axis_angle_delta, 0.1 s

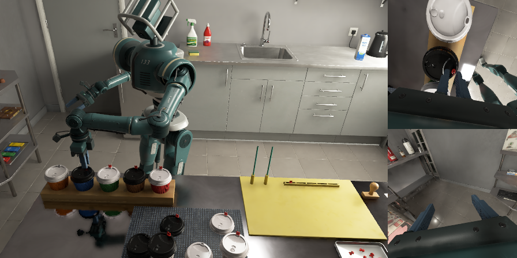R 362 -371 84, 93 0 -37, 0 -100 0, 89. L 535 225 131, 0 0 -100, -67 -75 0, 16. Base. Camera 858 1236 898, -57 -64 -52, -75 66 3

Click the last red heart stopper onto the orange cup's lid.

right position: 0.0 0.0 0.0
left position: 0.0 0.0 0.0; rotation: 0.12 -0.04 -0.99 0.1; gripper: 1.6
base: 0.0 0.0 0.0
